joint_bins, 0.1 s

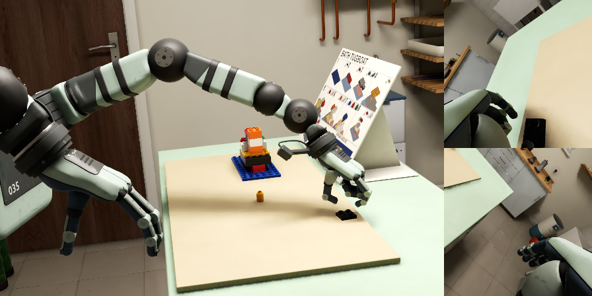R joints 158 69 53 103 77 -15 -68, 464 -372 213, 0 0 -100, 98 21 0, 81, tips 13 -10 103, 18 89 104, 3 89 105, -11 90 102. L joints 116 11 13 58 -1 -25 -28, 703 201 34, 0 0 -100, -94 33 0, 22, tips 13 -15 90, 14 -64 92, 5 -36 62, -8 -34 55. Torso joints 602. Base. Camera 748 -957 490, -23 94 -27, 97 22 -8

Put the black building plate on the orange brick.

128 128 128 128 128 128 128 255 128 128 128 128 128 128 128 128 128 128 128 128 126 128 128 128 128 130 128 71 128 128 128 128 128 128 128 128 128 128 128 128 128 128 128 128
